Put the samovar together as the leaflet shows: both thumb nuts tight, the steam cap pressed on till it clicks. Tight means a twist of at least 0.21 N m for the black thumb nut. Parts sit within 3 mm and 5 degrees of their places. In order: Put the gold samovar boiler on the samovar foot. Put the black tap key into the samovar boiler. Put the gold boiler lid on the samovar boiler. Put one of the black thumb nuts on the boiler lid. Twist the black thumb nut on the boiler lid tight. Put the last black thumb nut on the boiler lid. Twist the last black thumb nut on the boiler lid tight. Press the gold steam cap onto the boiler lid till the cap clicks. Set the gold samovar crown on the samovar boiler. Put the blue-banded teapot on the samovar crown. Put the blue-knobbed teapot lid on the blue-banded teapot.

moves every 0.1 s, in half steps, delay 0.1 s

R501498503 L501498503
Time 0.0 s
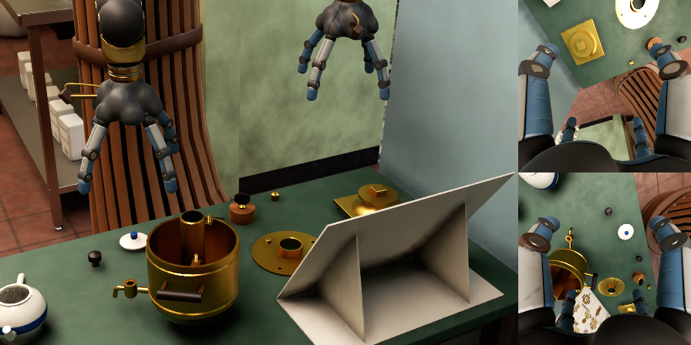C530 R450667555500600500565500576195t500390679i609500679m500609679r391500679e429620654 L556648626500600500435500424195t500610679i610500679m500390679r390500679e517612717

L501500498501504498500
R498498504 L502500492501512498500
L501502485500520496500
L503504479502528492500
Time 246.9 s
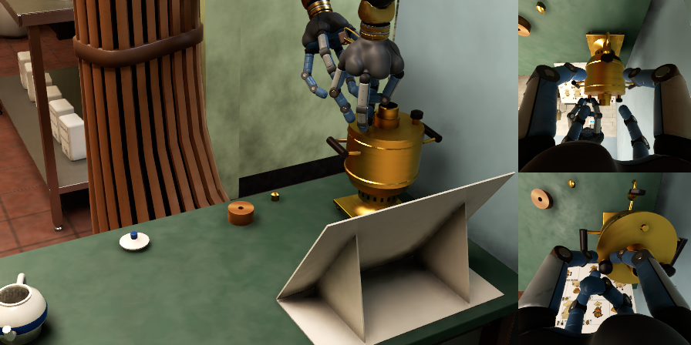C530 R567660602500600500595500469000t500470678i527500680m500474613r472502681e502586684 L561661655530568433544553573095t500557679i557500678m500443679r443500679e468613779

Ri502500499r498499499
Rr499499499
hold
Rr500500499
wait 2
R498498499500458500500e495508491
R498498499500414500500
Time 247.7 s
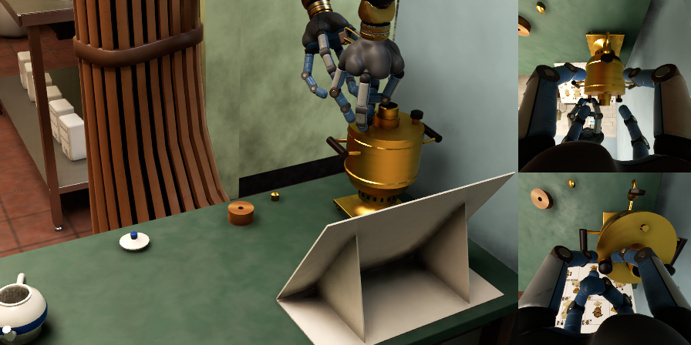C530 R567660602500600500595500469000t500469679i530500679m500474613r470500679e502586684 L561661655530568433544553573095t500557679i557500678m500443679r443500679e468613779

R498498499500400500500e478526476
R497500501501400498500
R497498501501400498500
R496498498500400500500e477522474
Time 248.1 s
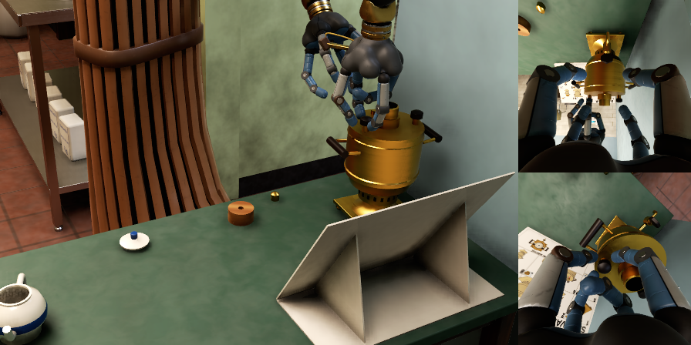C530 R568660602500600500593500538000t500469679i530500679m500474613r470500679e497592679 L561661655530568433544553573095t500557679i557500678m500443679r443500679e468614779

R497500501500400500500
R497500501501402498500e480518473
R496500500501402498500
R496498498501408498500
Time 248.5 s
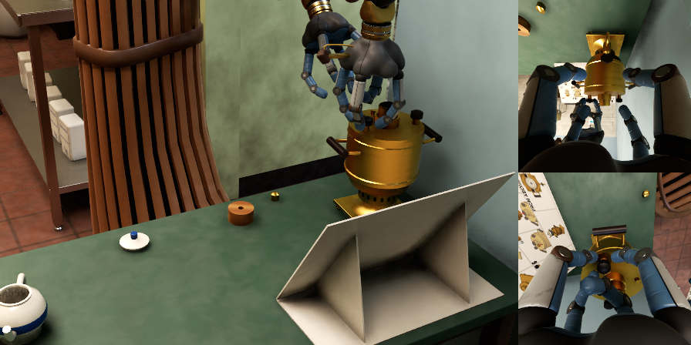C530 R567660602499600500540501591000t500469679i530500679m500474613r470500679e492597674 L561661655530568433544553573095t500557679i557500678m500443679r443500679e468614779

R496500500501442498500e494508486
hold
R499498502500498500500
hold
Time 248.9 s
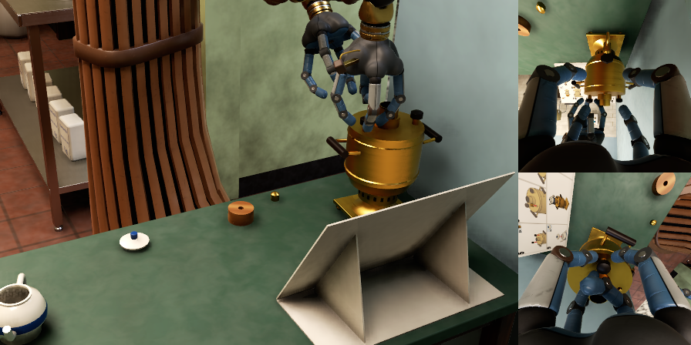C530 R567660602500600500497500600000t500469679i530500679m500474613r470500679e489599671 L561661655530568433544553573095t500557679i557500678m500443679r443500679e468614779

Ri496500500r504500500
hold
Ri496500500r504500500
Ri496500500r504500500
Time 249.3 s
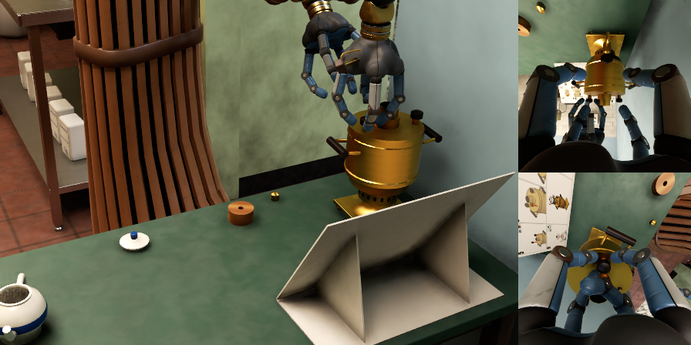C530 R567660602500600500497500600000t500469679i527500679m500474613r473500679e489599671 L561661655530568433544553573095t500557679i557500678m500443679r443500679e468614779

Ri496500500r504500500
Ri496500500r504500500
Ri496500500r504499500
Ri496500500r504499500
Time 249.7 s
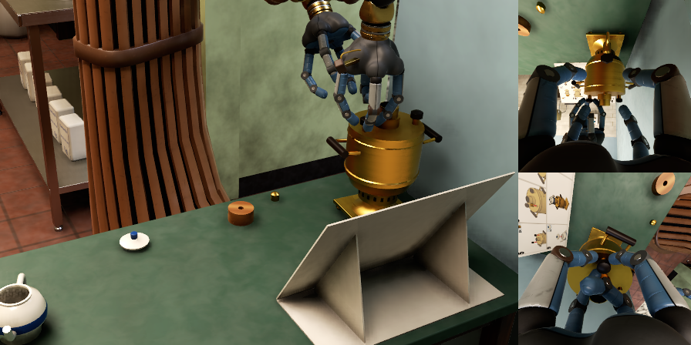C530 R567660602500600500497500600000t500469679i523500679m500474613r476500679e489599671 L561661655530568433544553573095t500557679i557500678m500443679r443500679e468614779

Ri496500500r504499500
Ri496499500r504499500
R496500500
Ri495499499r505499499
Ri493499497r507500497
R496502498500508500500i491499496r509500496
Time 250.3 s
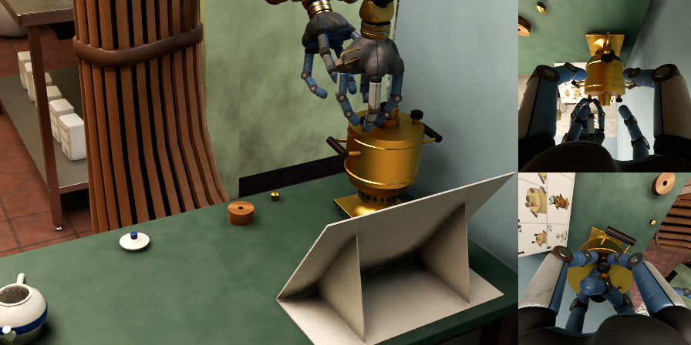C530 R567660602500600500497500600000t500470678i520500681m500474613r477500681e489599671 L561661655530568433544553573095t500557679i557500678m500443679r443500679e468614779

R496502498500542500500
R496500500500580500500
R496500500500598500500e524478525
R496502500500602500500
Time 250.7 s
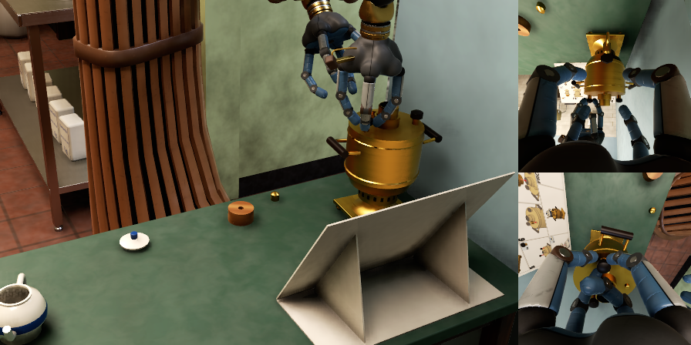C530 R567660602500600500528500596000t500470678i519499680m500474613r477502681e491598673 L561661655530568433544553573095t500557679i557500678m500443679r443500679e468614779

R497500501500602500500
R496500500499600502500e531474524
R495500497501600503500
R496500498502600501500i498501498e532468522
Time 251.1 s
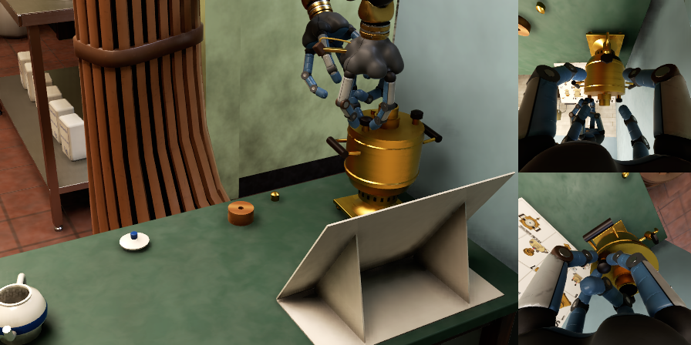C530 R568660602501600500587500549000t500470678i519499680m500474613r477503681e496593679 L561661655530568433544553573095t500557679i557500678m500443679r443500679e468614779

R496500498499600502500
R496500500499592502500i496501498
R495498502499556502500i495500498r507496497
R495498502500520500500
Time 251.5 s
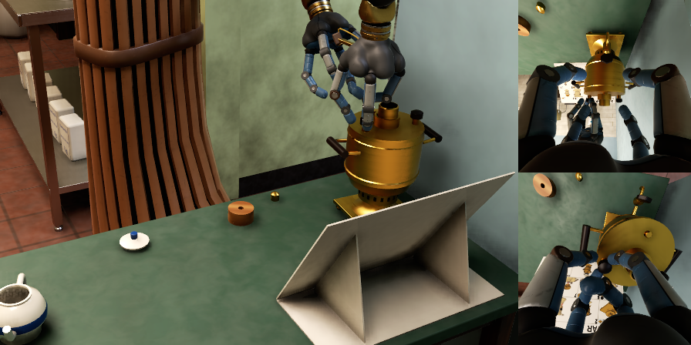C530 R568660602500600500597500477000t500470678i521500680m500474613r479503681e502587683 L561661655530568433544553573095t500557679i557500678m500443679r443500679e468614779

R496500500500502500500r506497497
hold
Ri504500500r496500500
hold
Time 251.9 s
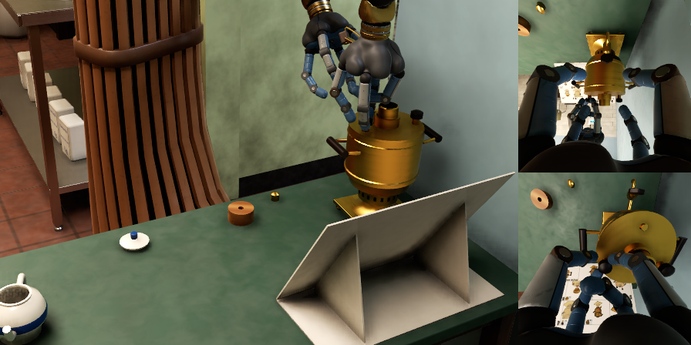C530 R568660602500600500595500468000t500470678i521501680m500474613r479503681e502586684 L561661655530568433544553573095t500557679i557500678m500443679r443500679e468614779

Ri504500500r496500500
Ri504500500r496499500
Ri504499500r496498500
Ri504499500r496497500
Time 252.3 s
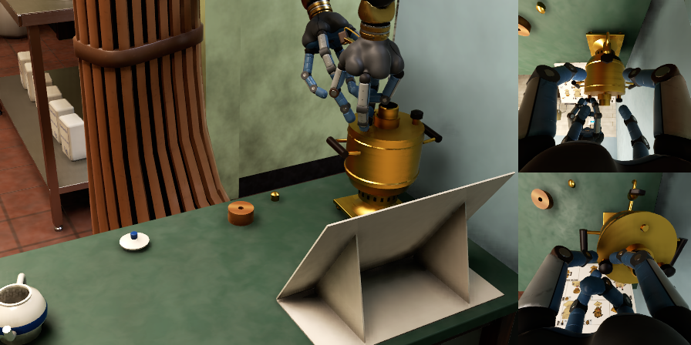C530 R567660602500600500595500469000t500470678i526501680m500474613r474503680e502586684 L561661655530568433544553573095t500557679i557500678m500443679r443500679e468614779

hold
Ri502500499r498499499
hold
Rr500500499
hold
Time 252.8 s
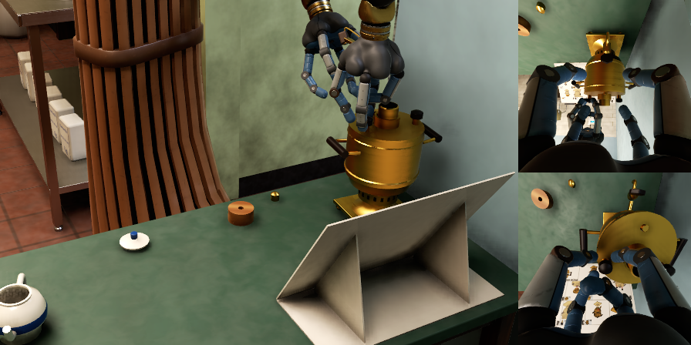C530 R567660602500600500595500469000t500469679i530500679m500474613r470501679e502586684 L561661655530568433544553573095t500557679i557500678m500443679r443500679e468614779

hold
R497498501500458500500e495506491
R498498499500416500500
R496498498500400500500
R496500498501400498500e476526475
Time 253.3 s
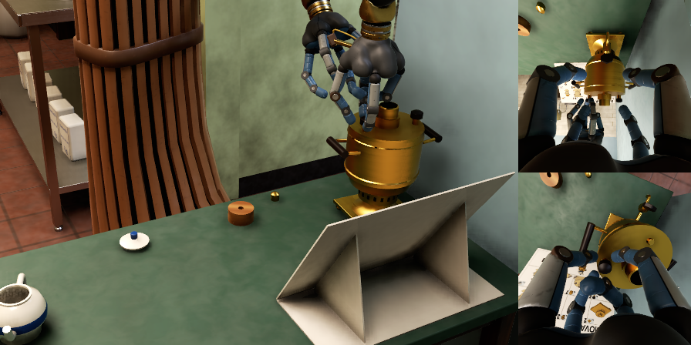C530 R568660602499600500600501509000t500469679i530500679m500474613r470501679e500589682 L561661655530568433544553573095t500557679i557500678m500443679r443500679e468614779

R497498501501400498500
R497498501501400498500
R496500500500400500500e480520473
R496500498501400498500
